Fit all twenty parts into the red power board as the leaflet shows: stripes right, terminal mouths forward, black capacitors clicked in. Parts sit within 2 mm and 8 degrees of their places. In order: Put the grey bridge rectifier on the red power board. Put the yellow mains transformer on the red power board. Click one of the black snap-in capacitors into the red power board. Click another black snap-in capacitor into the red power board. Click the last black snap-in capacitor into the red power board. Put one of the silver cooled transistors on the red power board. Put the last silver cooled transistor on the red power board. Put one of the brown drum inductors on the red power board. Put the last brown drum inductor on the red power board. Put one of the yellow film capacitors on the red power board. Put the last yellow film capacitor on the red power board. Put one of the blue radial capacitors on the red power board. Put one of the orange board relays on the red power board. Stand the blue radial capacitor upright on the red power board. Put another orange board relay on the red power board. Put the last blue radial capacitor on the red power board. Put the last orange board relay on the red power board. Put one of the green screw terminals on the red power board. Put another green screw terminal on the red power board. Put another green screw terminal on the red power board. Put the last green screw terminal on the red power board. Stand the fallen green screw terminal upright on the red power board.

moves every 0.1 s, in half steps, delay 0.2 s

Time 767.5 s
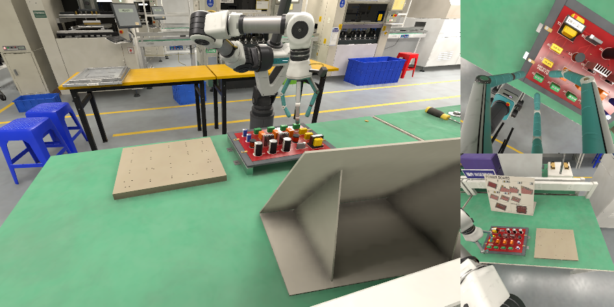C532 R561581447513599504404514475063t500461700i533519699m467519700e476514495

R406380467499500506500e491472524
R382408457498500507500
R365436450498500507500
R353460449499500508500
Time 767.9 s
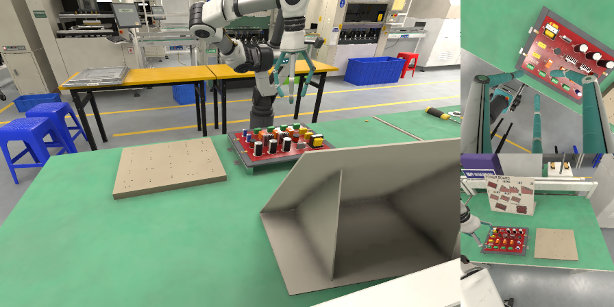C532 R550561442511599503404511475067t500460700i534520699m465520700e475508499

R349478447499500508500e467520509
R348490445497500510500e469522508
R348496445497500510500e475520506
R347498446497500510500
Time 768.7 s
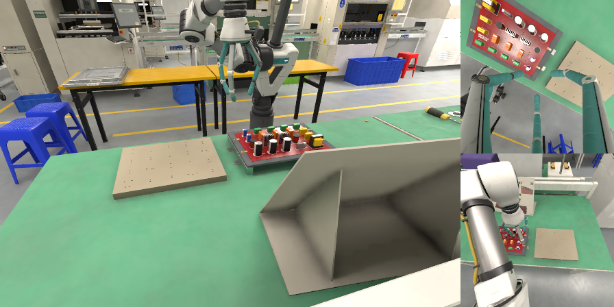C532 R502555423504600501403504475067t500460700i534520699m465520700e465513503

R387504461498500507500
R414510471
R445516483
R471518494
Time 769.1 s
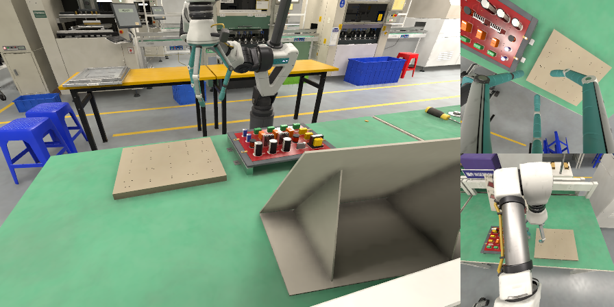C532 R481556414502600500403502475067t500460700i534520699m465520700e466514501

R487512499
hold
hold
hold
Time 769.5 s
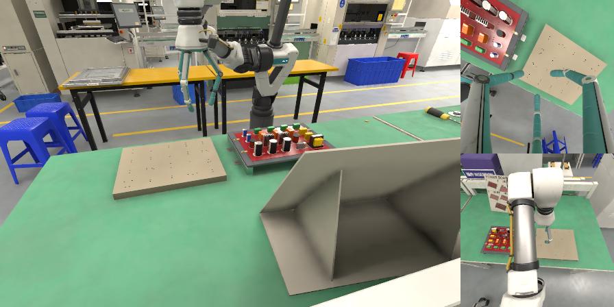C532 R475559412501600500403500475067t500460700i534520699m465520700e466516500

hold
hold
hold
R504496505
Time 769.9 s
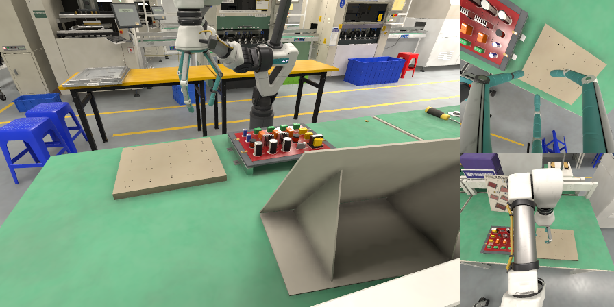C532 R475559412500600500403500475067t500460700i534520699m465520700e466516500

hold
hold
hold
hold
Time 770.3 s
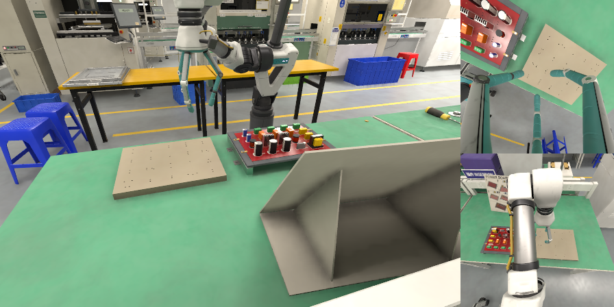C532 R475559412500600500403500475067t500460700i534520699m465520700e466516500

done
